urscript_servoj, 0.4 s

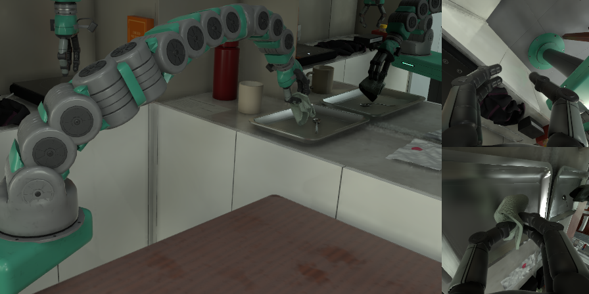R joints 44 21 -17 5 9 18 10, 910 -506 970, 57 -21 -79, 74 -27 61, 1, tips 0 -7 144, 12 12 147, -12 11 147. L joints -23 4 3 22 -5 26 46, 500 50 1064, 0 -1 -100, -92 -39 1, 45, tips 0 32 145, 12 -30 147, -12 -30 146. Camera -721 -924 1387, 87 36 -33, 40 -92 5
servoj([0.7676, 0.3665, -0.2993, 0.0959, 0.1550, 0.3109, 0.1696]) # right
rq_move(253) # right
set_thumb([0.000, -0.007, 0.144]) # right
set_index([0.012, 0.012, 0.147]) # right
set_middle([-0.012, 0.011, 0.147]) # right
servoj([-0.4008, 0.0723, 0.0504, 0.3865, -0.0923, 0.4601, 0.8026]) # left
rq_move(164) # left
set_thumb([0.000, 0.032, 0.145]) # left
set_index([0.012, -0.030, 0.147]) # left
set_middle([-0.012, -0.030, 0.146]) # left

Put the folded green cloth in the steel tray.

servoj([0.7557, 0.3634, -0.3116, 0.1205, 0.1688, 0.2913, 0.1792]) # right
rq_move(255) # right
set_thumb([0.000, 0.013, 0.133]) # right
set_index([0.012, -0.007, 0.139]) # right
set_middle([-0.012, -0.008, 0.138]) # right
rq_move(163) # left
set_thumb([0.000, 0.033, 0.145]) # left
set_index([0.012, -0.031, 0.147]) # left
set_middle([-0.012, -0.031, 0.147]) # left
